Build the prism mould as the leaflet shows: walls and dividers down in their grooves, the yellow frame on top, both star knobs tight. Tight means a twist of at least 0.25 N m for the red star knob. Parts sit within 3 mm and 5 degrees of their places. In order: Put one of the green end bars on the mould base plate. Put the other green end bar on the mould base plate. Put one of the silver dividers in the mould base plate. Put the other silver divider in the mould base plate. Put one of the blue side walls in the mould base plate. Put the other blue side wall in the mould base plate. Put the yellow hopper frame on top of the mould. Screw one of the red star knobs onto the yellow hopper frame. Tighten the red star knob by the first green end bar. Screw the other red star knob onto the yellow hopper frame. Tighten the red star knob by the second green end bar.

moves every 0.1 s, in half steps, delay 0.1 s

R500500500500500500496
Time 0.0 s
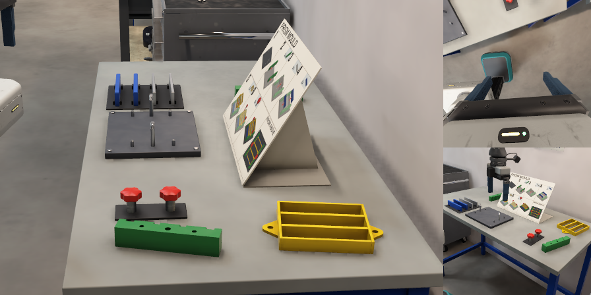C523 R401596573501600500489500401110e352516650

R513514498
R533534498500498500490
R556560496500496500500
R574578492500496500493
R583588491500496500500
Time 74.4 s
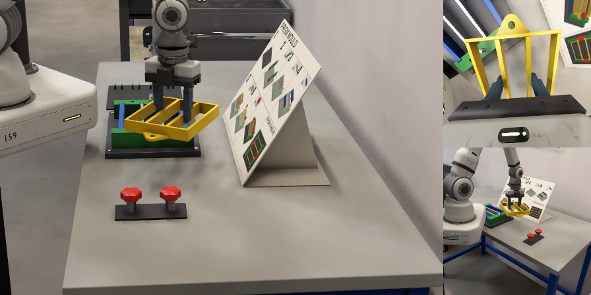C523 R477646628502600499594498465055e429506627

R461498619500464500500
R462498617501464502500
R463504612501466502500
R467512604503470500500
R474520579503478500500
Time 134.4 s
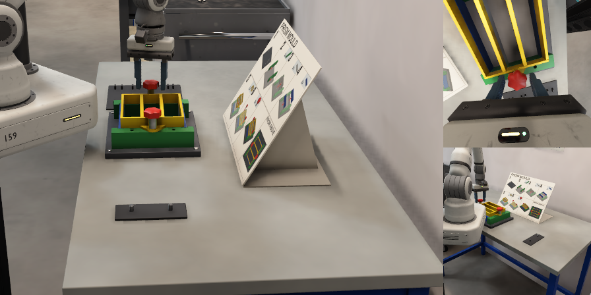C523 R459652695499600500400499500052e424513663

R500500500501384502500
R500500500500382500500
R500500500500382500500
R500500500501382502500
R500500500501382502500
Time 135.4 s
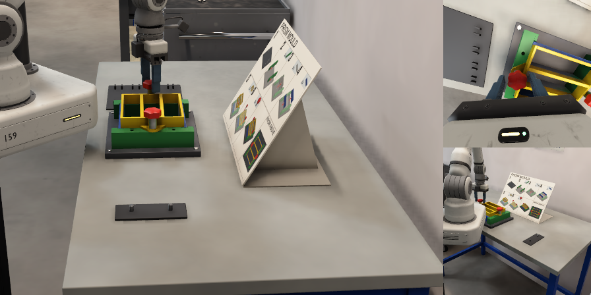C523 R459652695500600500556500417052e424513663

R501500502500382500500
R500500500500382500500
R500500500501382502500
R500500500501382502500
R500500500500382500500
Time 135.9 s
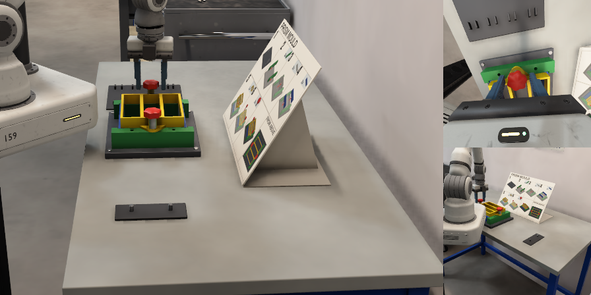C523 R459652695500600501599500512052e424513663

R499500498500382500500
R497500500501382502500
R500498500501382502500
R500498500500382500500
R500500500500382500500
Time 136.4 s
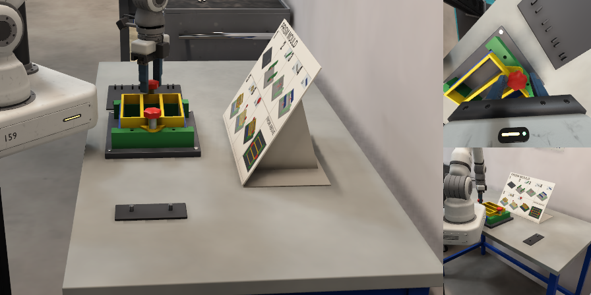C523 R459652695500600501535499594052e424513663

R500500500501390502500
R500500500501432502500
R500500500500474500500
hold
hold
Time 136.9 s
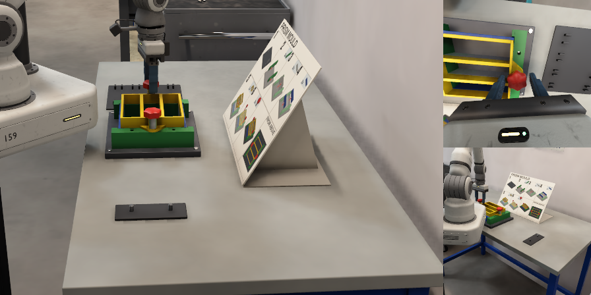C523 R459652695499600500472500596052e425513663

R500500500500502500460
R500500500500500500460
R500498500500500500460
R500498500500500500460
R500500500502500499460
hold
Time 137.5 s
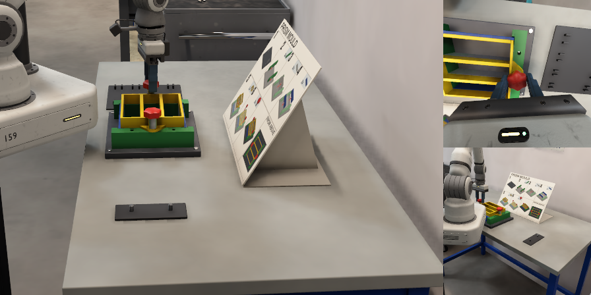C523 R459652695499600500472500596039e425513663

R500500500500508500500
R500500500500548500500
R500500500500594500500
R500500500500614500500
R500500500499618498500
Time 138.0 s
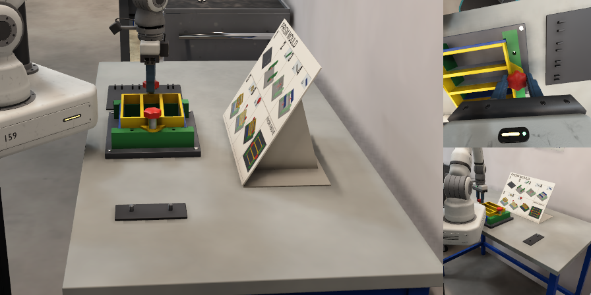C523 R459652695500600501507499600039e425513663

R500500500499618498500
R500500500499618498500
R500500500499618498500
R500500500499618498500
R500500500497618500500
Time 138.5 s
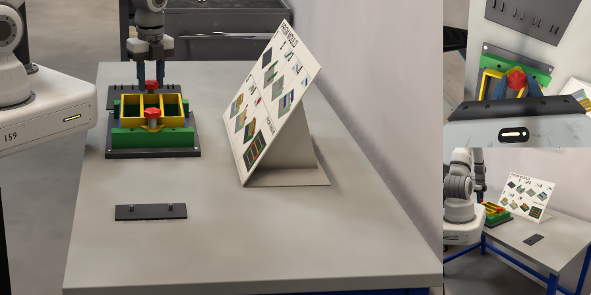C523 R459652695500600501592499540039e424513663

R500500500497618500500
R500500500497618500500
R500500500499618498500
R500500500497618500500
R500500500497618500500
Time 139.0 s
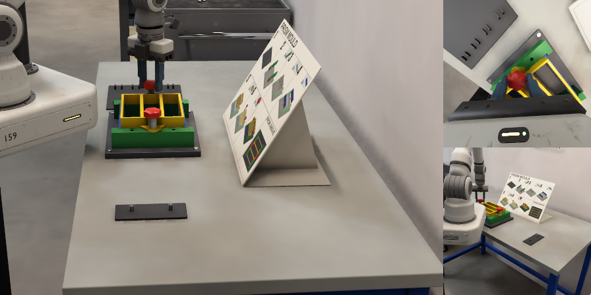C523 R459652695500600501578500438039e424513663

R500500500497618500500
R500500500496618498500
R499500498496618498500
R500500500497618500500
R500500500497618500500
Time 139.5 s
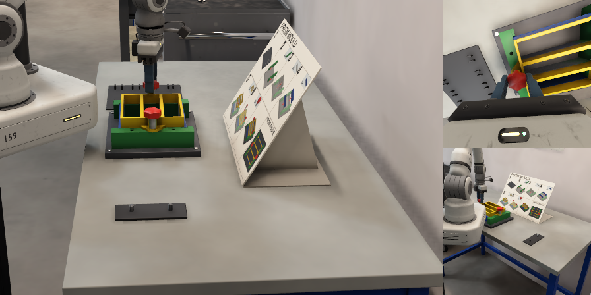C523 R459652695500600500481500402039e424513663

R500500500497618500500
R500500500497620500500
R500500500497620500500
R498500501498618501500
R498500501498610501500
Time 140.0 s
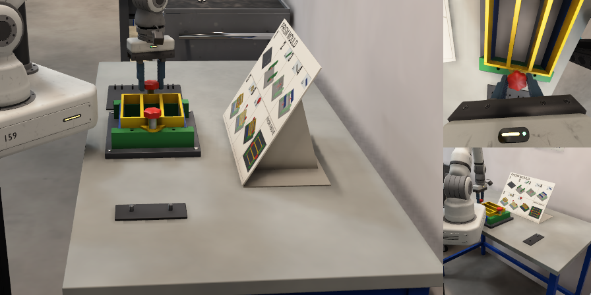C523 R459652695500600500404500472039e425513663

R500500500498570501500
R500500500498526501500
hold
hold
R500500500498500501513
hold
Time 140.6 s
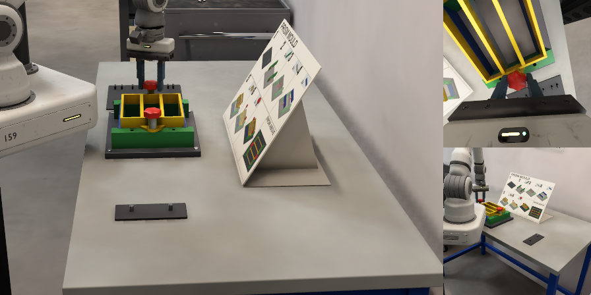C523 R459652695500600500403500524039e425513663

hold
hold
R500500500500492500500
R500500500500452500500
R500500500501408502500
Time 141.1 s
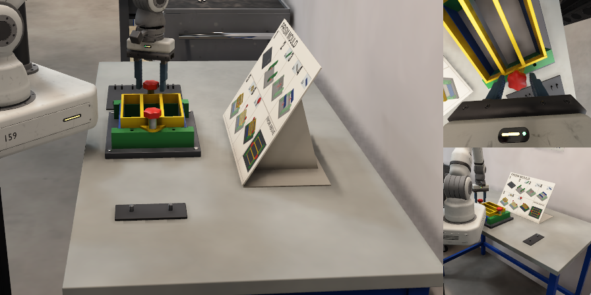C523 R459652695500600500403500522052e425513663

R500498500501386502500
R500498500501382502500
R500500500500382500500
R500500500500382500500
R500500500500382500500
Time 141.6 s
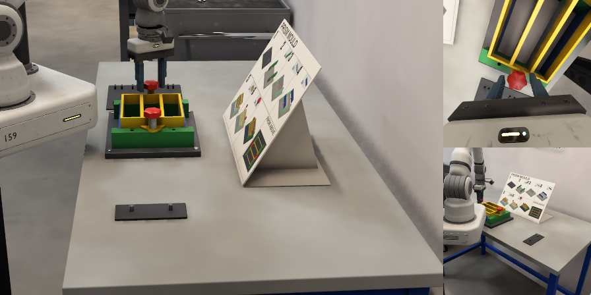C523 R459652695500600500427500432052e425513664

R500500500501382502500
R500500500500382503500
R502500499498382501500
R500500500500382500500
R499498498501382502500
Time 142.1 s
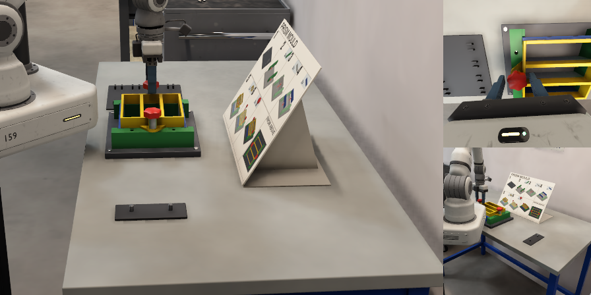C523 R459652695500600499527499404052e425513664

R499498498501382502500
R500500500501382502500
R500500500500382500500
R500500500500382500500
R500500500501382502500
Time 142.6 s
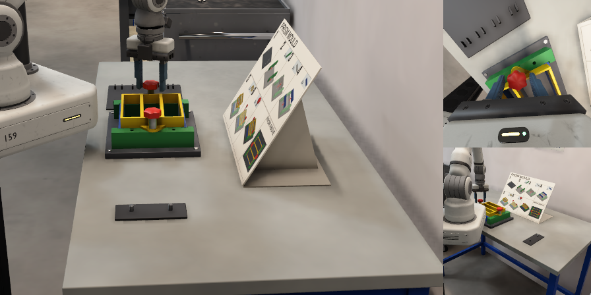C523 R459652695501600500598499480052e424513663

R500500500501382502500
R500500500500382500500
R498500501500382500500
R498500501501382502500
R500500500501382502500
